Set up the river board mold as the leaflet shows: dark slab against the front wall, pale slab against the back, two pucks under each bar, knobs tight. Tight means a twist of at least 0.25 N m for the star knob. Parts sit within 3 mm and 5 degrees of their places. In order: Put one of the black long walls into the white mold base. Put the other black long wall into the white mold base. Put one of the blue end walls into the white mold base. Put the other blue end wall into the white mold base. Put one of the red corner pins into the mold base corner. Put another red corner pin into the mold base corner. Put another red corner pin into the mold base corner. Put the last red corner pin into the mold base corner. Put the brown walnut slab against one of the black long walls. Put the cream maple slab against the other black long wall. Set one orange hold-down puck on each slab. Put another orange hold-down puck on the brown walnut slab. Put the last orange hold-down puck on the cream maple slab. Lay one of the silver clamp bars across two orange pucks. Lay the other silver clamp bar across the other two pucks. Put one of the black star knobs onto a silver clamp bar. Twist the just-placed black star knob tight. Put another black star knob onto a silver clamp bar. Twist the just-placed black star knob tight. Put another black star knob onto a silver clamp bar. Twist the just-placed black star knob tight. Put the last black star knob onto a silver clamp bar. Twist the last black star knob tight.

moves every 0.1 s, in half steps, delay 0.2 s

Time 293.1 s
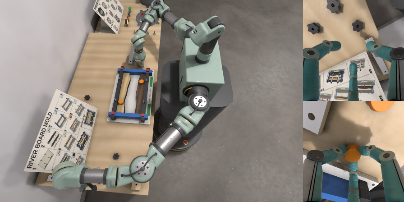C564 R476741450499600500600501493025t500478646i517510646m483510646e511666509 L422710250500600501491501400056t500536647i531482647m469482647e492659256

Rt500530482
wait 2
R502492501
R502484501
R502472501
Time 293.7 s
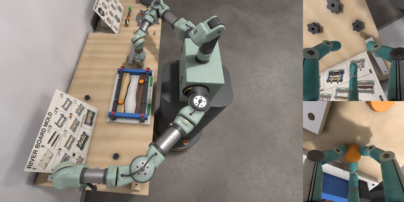C564 R476741450499600500600501493024t500478646i516510646m483510646e511666509 L422710250500600501491501400056t500536647i531482647m469482647e492659256

R504462502
R502452501
R500440500
R498424499
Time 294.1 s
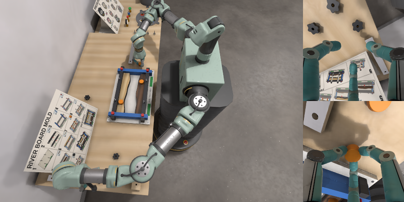C564 R476739450499600500600501493024t500478646i516510646m483510646e512665509 L422710250500600501491501400056t500536647i531482647m469482647e492659256

R498412499
R500408491
R501414476
R504432450
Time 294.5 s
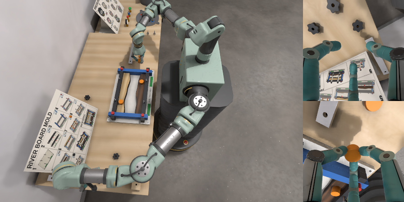C564 R475729450499600500600501493024t500478646i516510646m483510646e512659510 L422710250500600501491501400056t500536647i531482647m469482647e492659256

R505452426
R505474405501500498500
R505486392
R506494386
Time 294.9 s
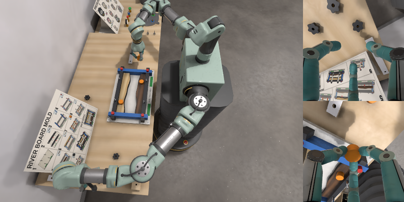C564 R475715444499600500600501493024t500478646i516510646m483510646e508653506 L422710250500600500491500400056t500536647i531482647m469482647e492659256

R507498384i465477470e413496408
R508498387
R505498387
R505494387 L504494502
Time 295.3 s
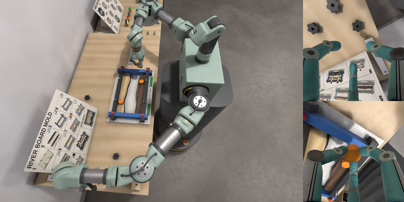C564 R476713425500600501600500493024t500478646i516510646m483510646e493652493 L421711250500600501491501400056t500536647i531482647m469482647e492659256

R506492386
R505490385
R503492384
R502496386
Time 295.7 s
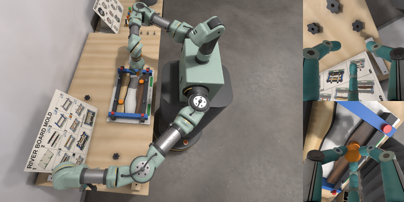C564 R476713408500600501600500493024t500478646i517510646m483510646e481652476 L422710250500600501491501400056t500536647i531482647m469482647e492659256

R504500386
R504502389
R506502390
R506506395
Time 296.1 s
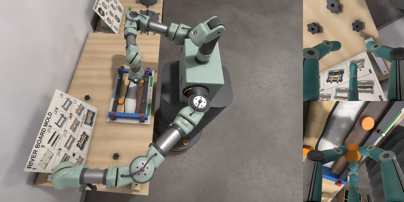C564 R476713387500600501600500493024t500478646i517510646m483510646e473652456 L421710250500600501491501400056t500536647i531482647m469482647e492659256

R506512404
R504528428
R503544452
R503556477
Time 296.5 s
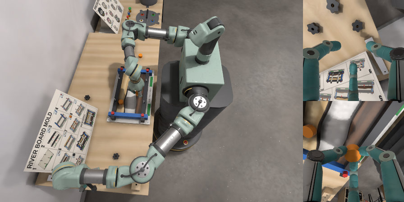C564 R477713370500600501600500493024t500478646i517510646m484510646e470653438 L421710250500600501491501400056t500536647i531482647m469482647e492659256

R502560492
R503554499
R501546498
R503532499
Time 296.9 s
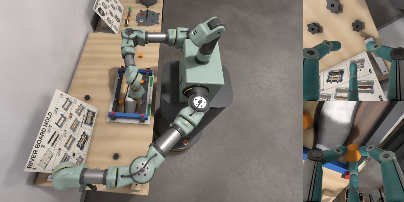C564 R477722362500600501600500493024t500478646i517510646m484510646e469659431 L421710250500600501491501400056t500536647i531482647m469482647e492659256

R503522499
R503510499
hold
hold
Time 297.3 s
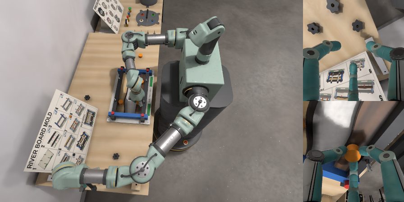C564 R477729362500600501600500493024t500478646i517510646m484510646e469663431 L421710250500600501491501400056t500536647i531482647m469482647e492659256

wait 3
R503498504
hold
hold
R505498503
R506500501
R506502501
R507504499
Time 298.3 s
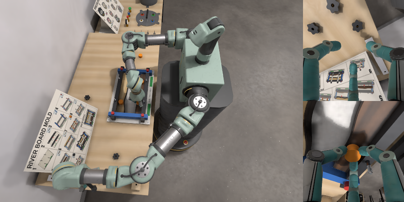C564 R477730361500600500600500493024t500478646i517510646m484510646e469664431 L421710250500600501491501400056t500536647i531482647m469482647e492659256

hold
R505504498
R503504499
R503504499
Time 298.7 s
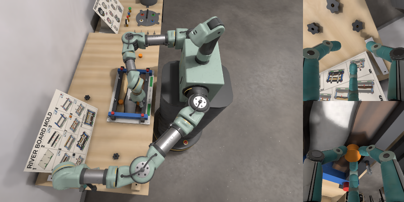C564 R478731361500600500600500493024t500478646i517510646m484510646e469665430 L421710250500600501491501400056t500536647i531482647m469482647e492659256

R504502502
R504502502
hold
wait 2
R504498502
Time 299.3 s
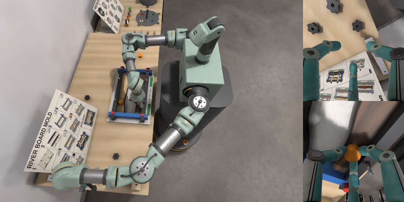C564 R477732361500600500600500493024t500478646i517510646m484510646e469665430 L421710250500600501491501400056t500536647i531482647m469482647e492659256

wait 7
Rt500528484i466479471m534479471
Rt500514494i482488489m518489489
Rt500499500i500500501m500500501
Rt500499500i501501500m499501500
Rt500499500i502502500m498502500
Rt500499499i502502499m498502499
Rt500499499i502502500m498502500
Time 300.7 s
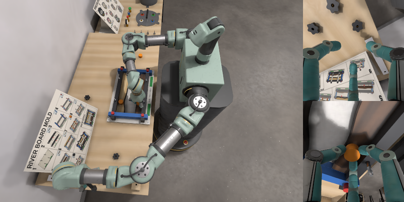C564 R477732361500600500600500493028t500475646i518510647m482510647e469665430 L421710250500600501491501400056t500536647i531482647m469482647e492659256

Ri502502500m498502500
Ri502503501m498503501
hold
R502498501i502503501
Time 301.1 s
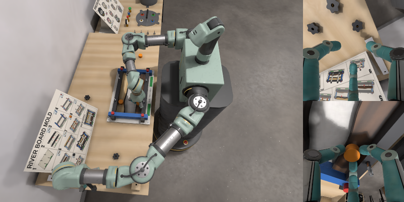C564 R477732361500600500600500493031t500473646i519510646m481510646e469665430 L421710250500600501491501400056t500536647i531482647m469482647e492659256

Ri502504501m498504501
hold
Rt500502500
hold
Ri502503500
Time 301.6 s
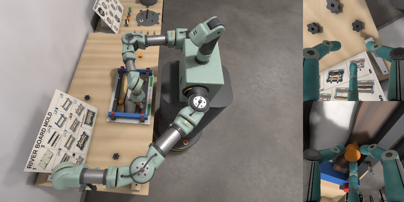C564 R477732361500600500600500493032t500474645i520511646m480511646e469665430 L421710250500600501491501400056t500536647i531482647m469482647e492659256

Rm498504500
R504496502i502503501
R504492502i502503501
R503484504m498503501
R503474504
R500462504
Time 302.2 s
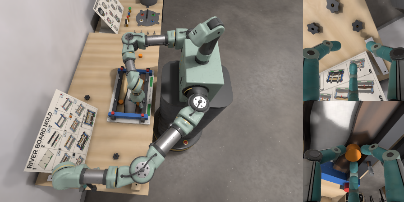C564 R477731361500600500600500493033t500475645i522513646m479513646e469665430 L421710250500600501491501400056t500536647i531482647m469482647e492659256

R496448503i501500500m498500500
R492438502t500499501i501499500m499499500
R489430508t500498501m499499500
R491428518500498500500t500498501i501500500m499499500
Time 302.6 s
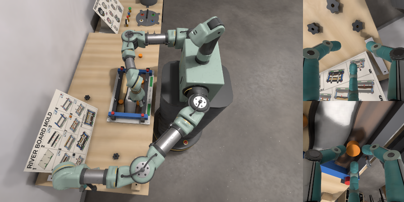C564 R477725361500600500600500493036t500475646i523514646m478515646e469662430 L422710250500600501491501400056t500536647i531482647m469482647e492659256

R493436539500490500500
R498452564500482500500t500498500i502501500m498500500
R500472593500474500500
R500486615500470500500t500498500m498501500
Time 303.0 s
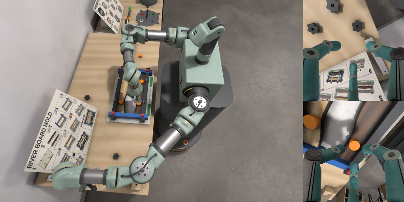C564 R475714364500600500600500496038t500473647i524514647m477513646e469653433 L421710250500600501491501400056t500536647i531482647m469482647e492659256

R501494625500468500500
R500498627500466500500t500498500i501501500m499501500
R503498626500466500500
R506502625500466500500i502501500m499501500
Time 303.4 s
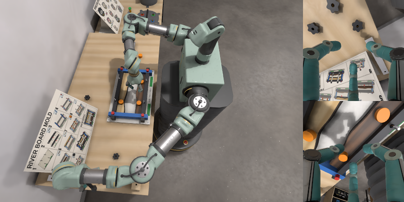C564 R475712380500600500599500510042t500471647i525515647m475514646e472650450 L421710250500600501491501400056t500536647i531482647m469482647e492659256

R508502622500468500500t500499500
R507502619500466500500t500498500m498501500
R503500622502468501500
R498500623502466501500i501501500
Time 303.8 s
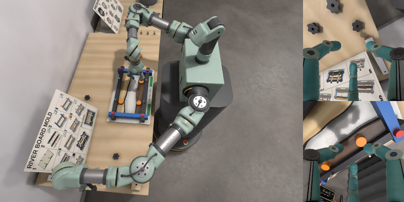C564 R475712403499600499595501531045t500469647i527516647m474515646e479648471 L422710250500600501491501400056t500536647i531482647m469482647e492659256

R497498625502468501500t500499500m499501500
R499498626500466500500t500499500i502501500m499501500
R501500630501466498500t500499500m499501500
R501502630501466498500t500498500i502501500m498501500
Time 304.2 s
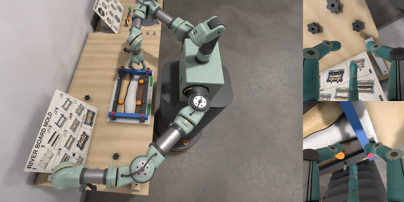C564 R475713423499600500587501549048t500468647i528516647m472516646e490647489 L422710250500600501491501400056t500536647i531482647m469482647e492659256

R501504630500466500500
R500504629500466500500t500498500
R502504628502466501500i501500500
R503504626502466501500t500499500i501501500m499501500
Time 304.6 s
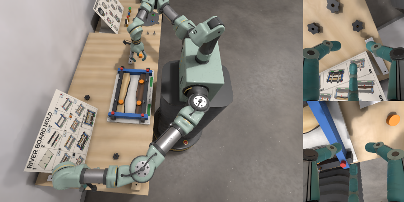C564 R474713444500600499576501565053t500466647i530517647m470517647e506647504 L422710250500600501491501400056t500536647i531482647m469482647e492659256

R501508618502466501500t500499500
R498518606500468500500
R496542580500478500500i501500500
R499566554502488501500
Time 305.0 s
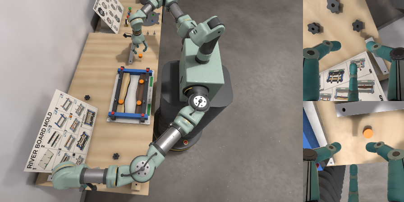C564 R474715464500600499562501578055t500464647i530518647m469518647e523649514 L422710250500600501491501400056t500536647i531482647m469482647e492659256

R501584528
R506590514
R505582507
R505572503
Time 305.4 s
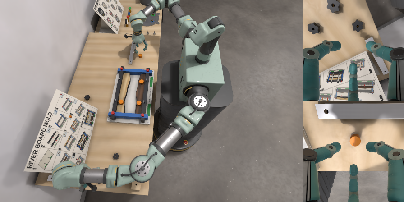C564 R474724473500600499556501583056t500464647i531518647m469518647e529654517 L422710250500600500491500400056t500536647i531482647m469482647e492659256

R504558502
R502548501e485512494
R500532500
R499520502
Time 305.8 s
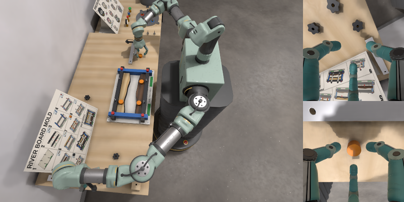C564 R474738474500600500556500583056t500464647i531518647m469518647e528659517 L422710250500600500491500400056t500536647i531482647m469482647e492659256

R500508500
hold
hold
hold
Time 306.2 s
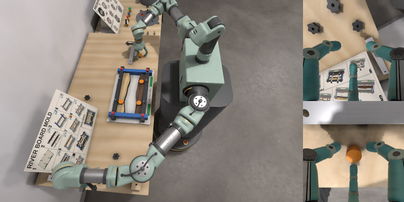C564 R474742474499600500556500583056t500464647i531518647m469518647e526660517 L421710250500600500491501400056t500536647i531482647m469482647e492659256

hold
R502498501
R503498499
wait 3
R500496500t500505500i495497500m504497500
R500494500
Rt500505500i495497500m504497500
Rt500505500i495497500m504498500
Rt500505500i495497500m504498500
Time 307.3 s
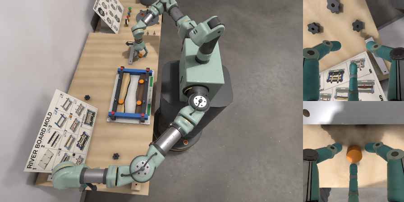C564 R474741474499600500556500583049t500468647i528516647m472516647e526660517 L422710250500600500491500400056t500536647i531482647m469482647e492659256

Rt500505500i495497500m504498500
Rt500505500i495497500m504498500
R502498501t500505500i495497500m504498500
Rt500505500i495497500m504498500
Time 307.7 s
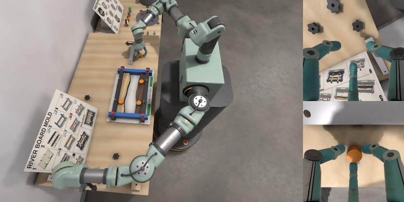C564 R474741474499600500556500583037t500474647i522513647m476514647e526660517 L422710250500600500491501400056t500536647i531482647m469482647e492659256

Rt500505500i495497500m504497500
Rt500506498i492495496m508495497
Rt500518491i477487486m523487487
Rt500528482i465480472m535480473
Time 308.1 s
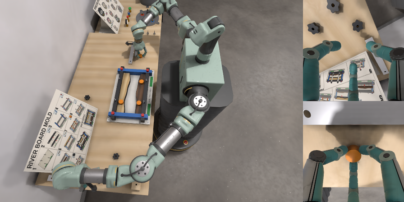C564 R474741474499600500556501583029t500478647i518510648m479512647e526660517 L422710250500600500491501400056t500536647i531482647m469482647e492659256

Rt500530480i463479468m538479469
Rt500529481i464479469m537479470
Rt500528482
Rm537478470
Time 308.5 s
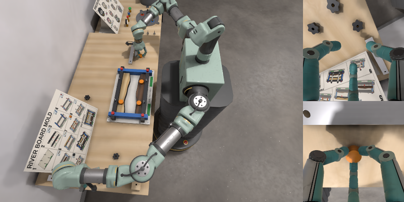C564 R474741474499600500556500583024t500481645i517510646m481512646e526660517 L422710250500600500491500400056t500536647i531482647m469482647e492659256

Rt500527483
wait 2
R502492501
R502484501
R502470501
R502460501
R503448499
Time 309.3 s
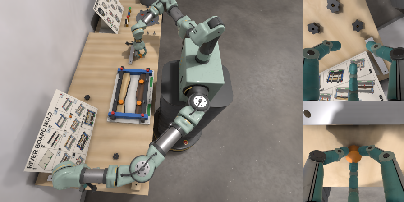C564 R474741474499600500556500583024t500481645i516510646m480512646e526660517 L422710250500600500491500400056t500536647i531482647m469482647e492659256

R503440499
R501426498
R498416499
R497408494
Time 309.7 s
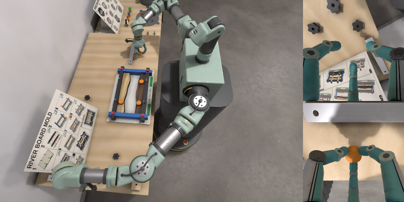C564 R474733474499600500556501583024t500481645i516510646m480512646e528657517 L422710250500600500491500400056t500536647i531482647m469482647e492659256

R496410482
R487428457
R477450429
R467474405e408470451
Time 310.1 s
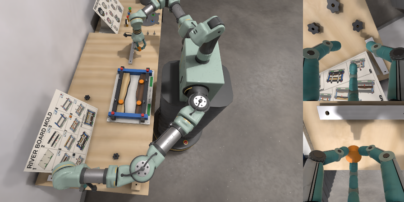C564 R473721473499600500556501583024t500481645i516510646m480512646e529652517 L422710250500600500491500400056t500536647i531482647m469482647e492659256

R461488391
R461496386
R462500385
R466502385
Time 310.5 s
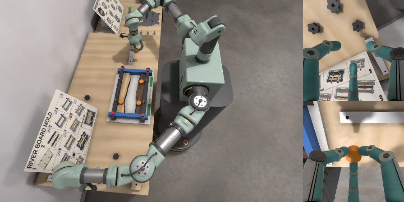C564 R468713460499600500556500583024t500481645i516510646m480512646e517647511 L422710250500600500491500400056t500536647i531482647m469482647e492659256

R466502385
R465500386
R462496389
R459494390
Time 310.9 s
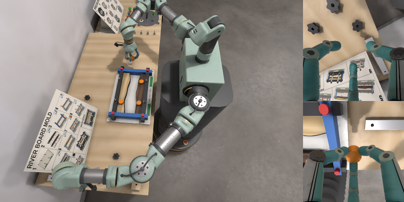C564 R462714440500600500556500583024t500481645i516510646m480512646e500646499 L421710250500600500491501400056t500536647i531482647m469482647e492659256

R457496389i464480470
R460502393
R467510401
R475526423
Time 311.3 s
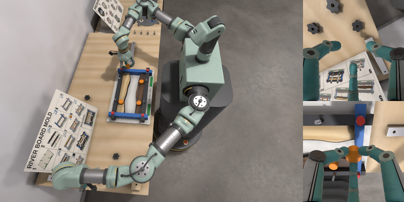C564 R454713422500600500556500583024t500481645i516510646m480512646e487646484 L421710250500600501491501400056t500536647i531482647m469482647e492659256

R482540448
R491552475
R498558492
R502552501
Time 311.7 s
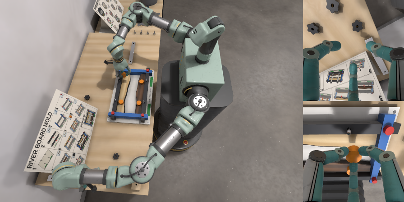C564 R449716408500600500556500583024t500481645i516510646m480512646e479648471 L421710250500600501491501400056t500536647i531482647m469482647e492659256

R504542502
R504528502
R504518500
R504510502
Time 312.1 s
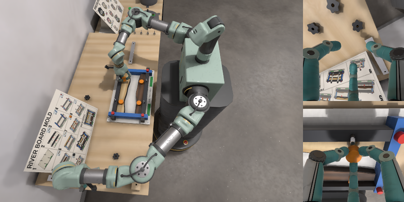C564 R448725406500600500556500583024t500481645i516510646m480512646e477654469 L421710250500600501491501400056t500536647i531482647m469482647e492659256

Rt500527484m538479469
hold
hold
hold
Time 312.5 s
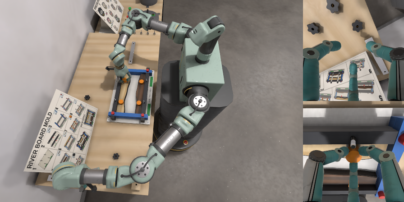C564 R448729406499600500556500583024t500481645i516510646m480512646e477656469 L422710250500600501491501400056t500536647i531482647m469482647e492659256

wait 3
R503496504
hold
hold
R504498502
hold
hold
R503500499
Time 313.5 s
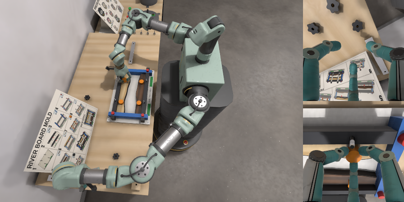C564 R448729406499600500556500583024t500481645i516510646m481512646e477656469 L421710250500600501491501400056t500536647i531482647m469482647e492659256

R502500496
R500502496
R502504496
R503506499
R504508502
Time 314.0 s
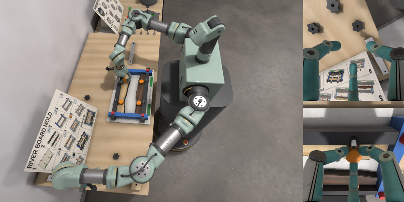C564 R448729405499600500556500583024t500481645i516510646m481512646e477656469 L421710250500600501491501400056t500536647i531482647m469482647e492659256

R504506502
R504506502
R502504501
hold
